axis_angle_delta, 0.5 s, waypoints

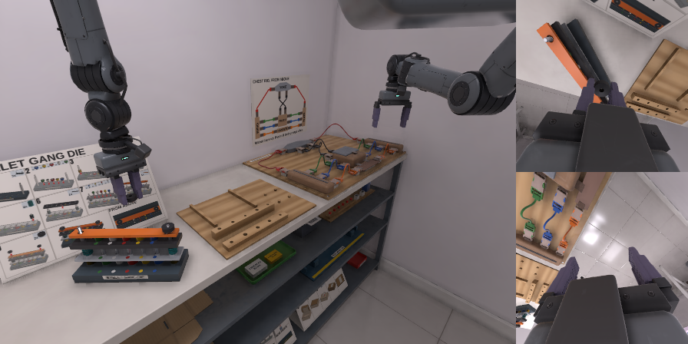R 590 -188 258, 0 0 -100, 0 -100 0, 94. L 124 610 186, 0 0 -100, 83 -56 0, 29. Base. Camera -407 239 490, 91 8 -40, 8 -100 -2

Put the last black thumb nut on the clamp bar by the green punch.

right position: 0.0 0.0 0.0
left position: -5.5 9.0 -0.1; rotation: 0.05 0.01 1.00 4.1; gripper: 2.3
base: 0.0 0.0 0.0
